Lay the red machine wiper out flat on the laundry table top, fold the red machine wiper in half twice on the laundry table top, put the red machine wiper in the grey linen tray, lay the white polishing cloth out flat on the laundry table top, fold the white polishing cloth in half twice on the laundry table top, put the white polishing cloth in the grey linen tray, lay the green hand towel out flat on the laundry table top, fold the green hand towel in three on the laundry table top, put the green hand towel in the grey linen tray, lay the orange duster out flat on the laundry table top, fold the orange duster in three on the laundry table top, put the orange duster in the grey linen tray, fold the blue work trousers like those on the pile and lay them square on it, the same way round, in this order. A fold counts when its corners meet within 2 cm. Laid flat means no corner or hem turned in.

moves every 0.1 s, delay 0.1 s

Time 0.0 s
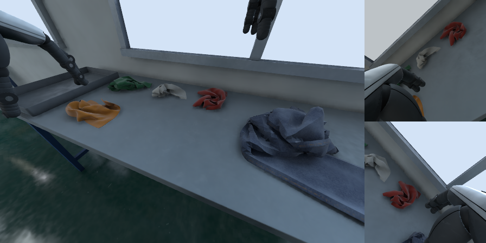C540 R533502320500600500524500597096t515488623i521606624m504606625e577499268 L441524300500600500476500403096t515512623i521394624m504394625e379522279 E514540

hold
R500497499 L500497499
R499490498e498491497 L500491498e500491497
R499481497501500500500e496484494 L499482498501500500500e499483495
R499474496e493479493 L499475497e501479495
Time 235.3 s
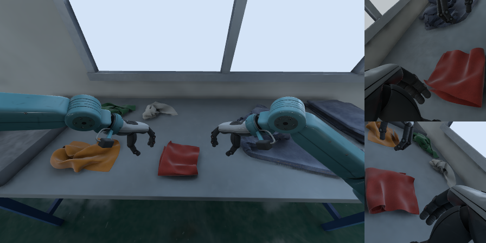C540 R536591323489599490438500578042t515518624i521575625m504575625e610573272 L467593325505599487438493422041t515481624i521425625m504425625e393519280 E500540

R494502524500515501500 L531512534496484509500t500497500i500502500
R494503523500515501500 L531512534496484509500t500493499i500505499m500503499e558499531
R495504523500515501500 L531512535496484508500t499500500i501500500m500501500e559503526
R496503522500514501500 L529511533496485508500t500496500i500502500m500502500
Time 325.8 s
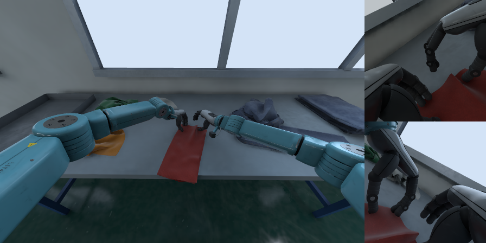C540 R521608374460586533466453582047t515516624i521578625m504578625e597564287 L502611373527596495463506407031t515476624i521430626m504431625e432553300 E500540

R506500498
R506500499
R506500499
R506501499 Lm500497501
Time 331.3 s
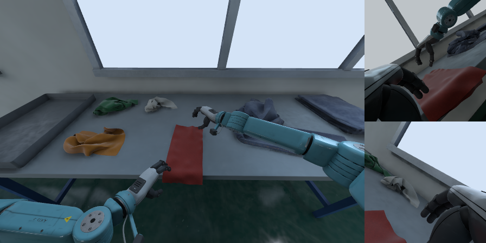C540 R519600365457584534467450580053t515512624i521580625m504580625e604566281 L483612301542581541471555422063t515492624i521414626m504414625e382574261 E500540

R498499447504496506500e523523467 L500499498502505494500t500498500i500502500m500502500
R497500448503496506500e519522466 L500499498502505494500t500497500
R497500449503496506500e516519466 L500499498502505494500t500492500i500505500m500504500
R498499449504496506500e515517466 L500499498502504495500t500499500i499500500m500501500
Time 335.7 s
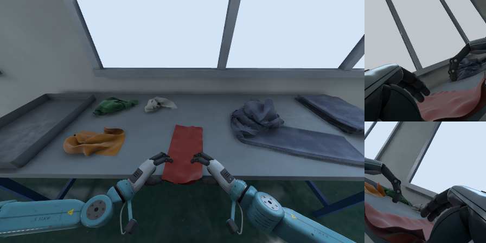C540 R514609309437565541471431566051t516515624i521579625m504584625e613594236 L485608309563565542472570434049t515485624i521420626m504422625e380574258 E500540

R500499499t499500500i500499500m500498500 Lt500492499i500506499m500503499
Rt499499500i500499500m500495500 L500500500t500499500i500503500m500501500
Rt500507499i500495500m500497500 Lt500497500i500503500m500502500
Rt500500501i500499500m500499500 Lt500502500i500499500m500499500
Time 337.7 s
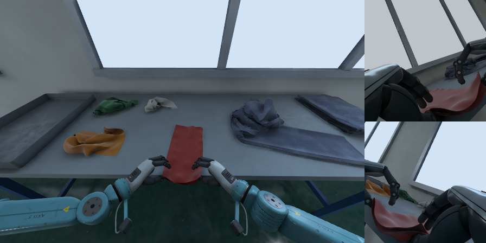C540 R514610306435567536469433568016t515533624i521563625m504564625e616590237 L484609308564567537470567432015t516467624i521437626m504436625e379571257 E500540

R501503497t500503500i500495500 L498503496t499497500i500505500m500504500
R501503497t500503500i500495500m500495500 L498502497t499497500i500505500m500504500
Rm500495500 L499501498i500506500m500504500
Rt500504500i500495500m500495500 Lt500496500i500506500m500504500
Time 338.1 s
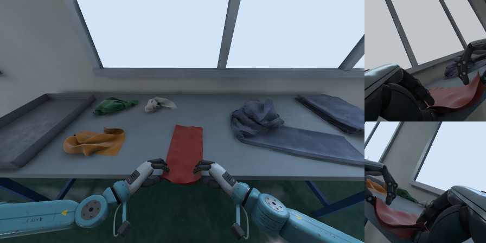C540 R514611305436567536469433568007t516536624i521558625m504558625e616591236 L483610306564567537470567432008t515464624i521442626m504441625e378571256 E500540

Rt499504500i500495500m500495500 Lt500496500i500506500m500504500
R500498501t499504500i500495500m500495500 L500499501t500496500i500506499m500505500
R500489505498500499500t500505500i500494500m500494500 L501490506498501501500t500495500i500507498m500505500
R501480510496500498500t500506500i500493499m500494500 L502480511496502502500t500494500m500505500
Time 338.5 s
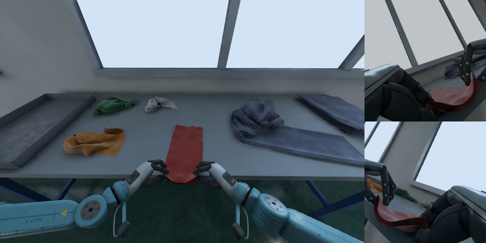C540 R514610306436567536469434568001t515538625i521554626m504553626e616591236 L483610307564567537469566432001t515463625i521447626m504446625e378571256 E500540

R501475513494500498500t500507498i500495498m500497498 L503475513494503503500t500497499i500503499m500506500
R500475513494500498500t501519493i498487495m501493496 L503475513494503503500m500506499
R500475513494500497500t503529488i497481492m501489494 L503475512494504503500t502485495i499509497m500504497e500472517
R500476512494500497500t503534484i497477489m501487493 L503477511495503502500t503473490i498515493m500506495e501472516
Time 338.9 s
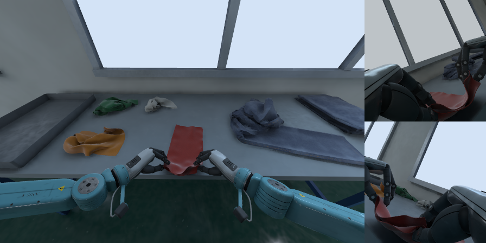C540 R515600311438572531467440573000t515538626i521552626m504552626e619582248 L484600312563572528464560428000t514464626i522448626m504451626e377563261 E500540

R500485508 L501485507497502501500t504465484i497521490m500508494e501481509
R500494502 L500495502t504466485m501509495e500493503
R500499500 Li496519491
hold
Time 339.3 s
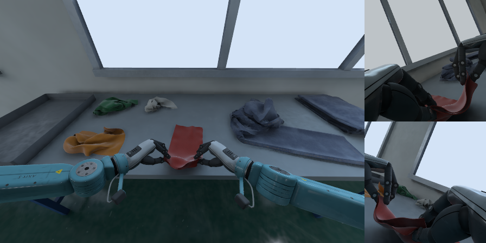C540 R515595313439575528466444576000t516537626i522551626m504552626e620576255 L485595314563574524461556427000t513461625i522450626m504449625e377555266 E500540

Li497520490
hold
hold
R500500499
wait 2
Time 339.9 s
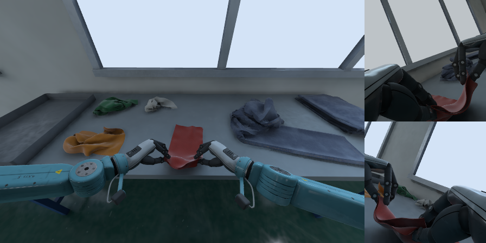C540 R515595313439574528466444576000t516537626i522551626m504552626e620576255 L485595314563574524461556427000t514461625i522450626m505449625e377555265 E500540

hold
R502491508497502498500 L501491510497501502500
R504481517495504497500 L502482520495503504500
R505477521494505496500 L503477525495504505500
R506479520494505496500 L503477524495504505500
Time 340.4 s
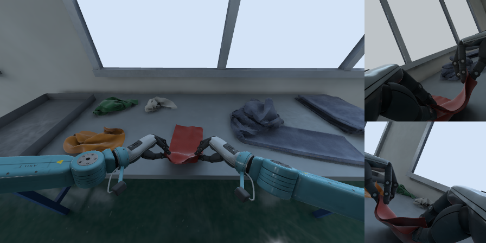C540 R516591316442577527467447578000t516537626i522551626m504552626e620573258 L485591318561577520458553426000t514461625i522450626m505449625e379550269 E500540

R506478519494505496500 L503477524494503505500
R506479520493505496500e496478520 L503479525494503506500
R506482526492504495500e493476522 L503482528494502507500
R505485531492502494500 L503485532493500508500
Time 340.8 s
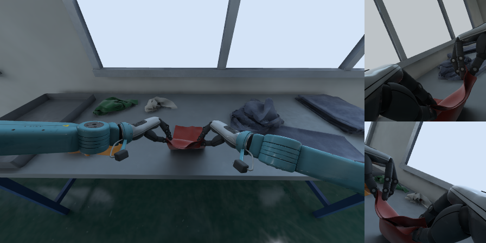C540 R518582324448582523470457585000t515538626i522551626m504552626e619564267 L486582327556582510451543424000t514461625i522450626m505449626e385532276 E500540

R505486533491501494500 L504486534492499508500
R505488533491501494500 L504488534493498508500
R504496528492501495500 L503496529494498507500
R503506523494501496500 L502505524495498506500
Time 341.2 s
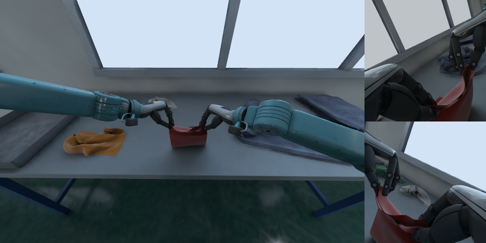C540 R520577339456589512469472591000t516538626i522551626m504552626e612555278 L488576342546589501447528420000t513461625i522450626m505448626e406506283 E500540

R503512521495502496500 L502511520496498506500
R504513521495502496500 L502514519496499506500e529498511
R503512521495501496500i497479490 L503515519495499505500e523506512
R503512520495501496500 L503516519495498505500e519512513
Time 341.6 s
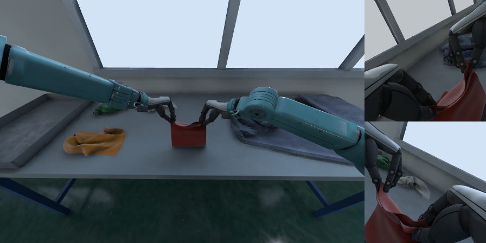C540 R521581347461592505469482593000t516538625i522551626m504551626e607554283 L489580351539592495446519418000t513461625i522450626m505448626e419504288 E500540

R502516519495502496500 L502518518496498505500e517514513
R502520517496502497500 L502522517497499504500e517517513
R503521517497501497500 L501524516498499504500e514519512
R504524518497501497500 L501526515498499504500e514521512
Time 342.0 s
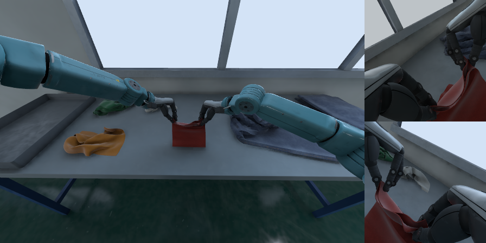C540 R521587354465593500470489595000t515538625i521551626m504551626e603555286 L490586358535593491447512416000t513461625i522450626m505448626e424509292 E500540

R504522517497501497500e494505503 L502523516498499504500e514521511
R504523515497501496500t503533485e488504507 L502523515497499504500e515523510
R504518515498501496500 L501519514498499503500e513520508
R502517513498501497500 L501518511499499503500e512518507
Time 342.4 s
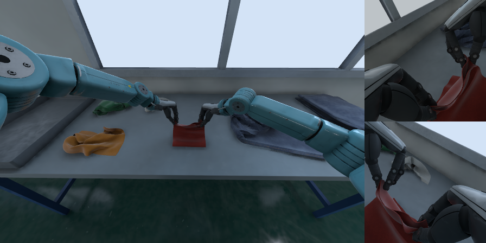C540 R522595360468595496471495595000t515538625i521551626m504551626e598556289 L491595364530595488448506415000t513461625i522450626m505447626e431517296 E500540

R503517512499502497500 L501518510499499503500e511519506
R504517512499502497500 L501518511498499503500e511519505
R504515511499501497500 L500516511499499503500e512519504
R504516510498501497500 L499517509499499503500e511520504
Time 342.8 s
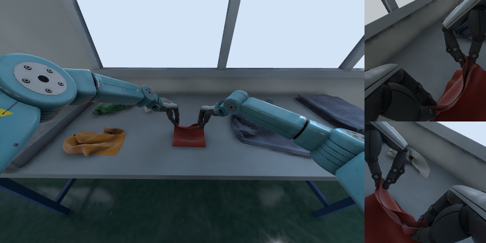C540 R523602366472596493472498596000t515538625i521551626m504551626e592558292 L492601370526596486449502414000t513461625i522450626m505447626e437526299 E500540

R503510508 L499511506e506512502
Le502506501
hold
hold
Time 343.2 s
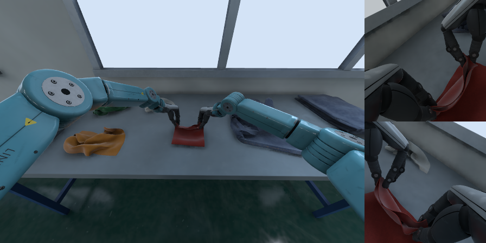C540 R523605368473596492473500596000t515538625i521551626m504551626e590559292 L492605372525596486449501414000t513461625i522450626m505447627e439529300 E500540

hold
hold
R504505502497503500500 L496506502499497499500
R505507504495507500500 L495508504498495498500
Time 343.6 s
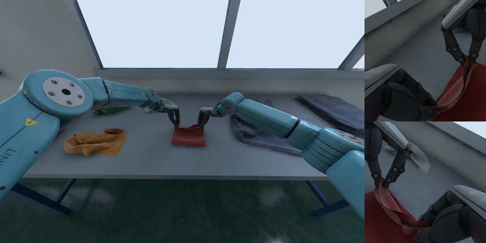C540 R523605369473596492473500596000t515538625i521551626m504551626e589559293 L492605372525596486450501414000t513461625i522450626m505447627e439530300 E500540

R506508506494509500500 L494510506497494497500e494514502
R507508507494509500500 L494509506497494496500
R507508507494506500500 L495510506497494496500
R506508508495504501500 L496509505497495497500
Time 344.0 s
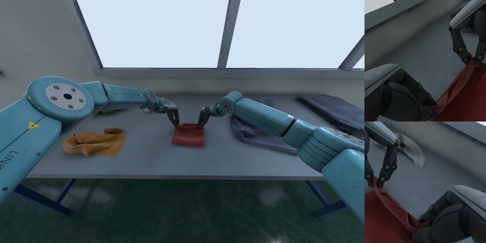C540 R524607370470595487484509598000t516539625i521551626m504550626e586558294 L491606375532594485457500410000t513461625i522450626m505447627e438534300 E500540

R506509507495503501500 L497510505497495497500
R506510506495503500500 L497509506497495497500
R505507503497502500500 L496508503498497498500e498513500
R504504501 Le496508500
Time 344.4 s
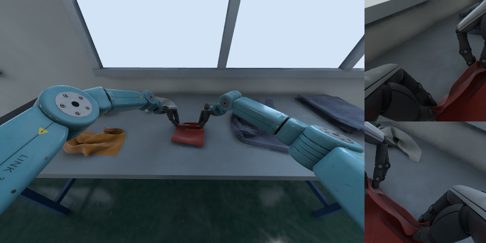C540 R525609373468593482487515598000t516539625i521552626m504549625e582559295 L492608377537592484462499407000t513461625i522450626m505447627e439538301 E500540

hold
hold
hold
L497504500
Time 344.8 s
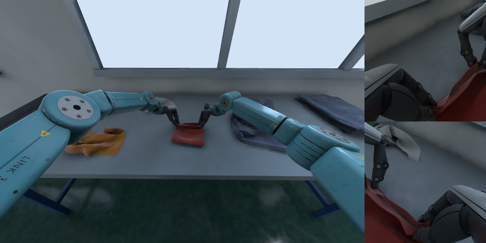C540 R525609373467592481488515598000t516539625i521552626m504549625e581559296 L491609377538591484463499407000t513461625i522450626m505447627e439540301 E500540

hold
hold
R503496493 L496497493500501502500
R502490486500499499500 L495491486501502502500
R501486483 L495486483502503502500
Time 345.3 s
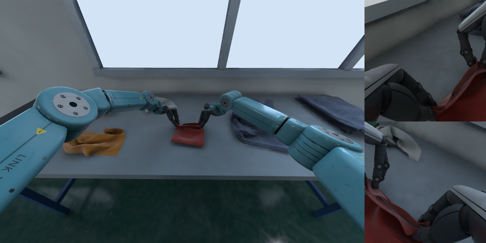C540 R525607370467593481487515598000t516539625i521552626m504549625e584558295 L491606375537592484462499408000t513461625i522450626m505447627e436535300 E500540

R500486483499498499500 L495487482501503503500
R500485483 L496486482501503503500
R501485483500498499500 L496486482501503502500
R501484482500498499500 L495485481501503502500
